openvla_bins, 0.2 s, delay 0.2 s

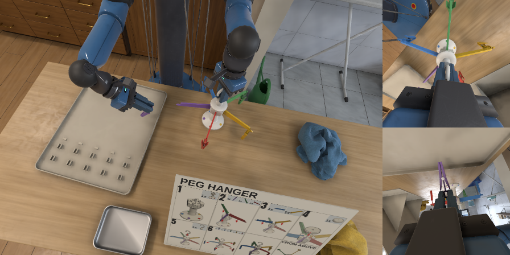R -149 -71 729, 67 35 66, 6 -91 42, 10. L 103 -103 700, -9 44 89, 47 81 -35, 11. Camera 1556, 9 -44 -89

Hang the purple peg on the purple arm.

145 124 132 124 163 111 0 128 128 128 128 128 128 0
